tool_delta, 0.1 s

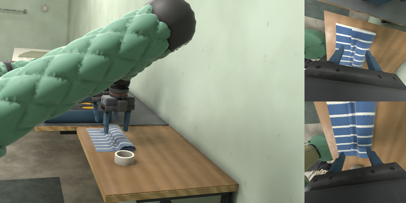R -87 408 1180, 1 100 0, 87 -1 50, 65. L -138 408 1303, 12 99 4, 94 -12 32, 65. Camera 476, 3 24 97, 99 -11 0

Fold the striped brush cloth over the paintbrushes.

R505484512497500499495 L498486510503500500495
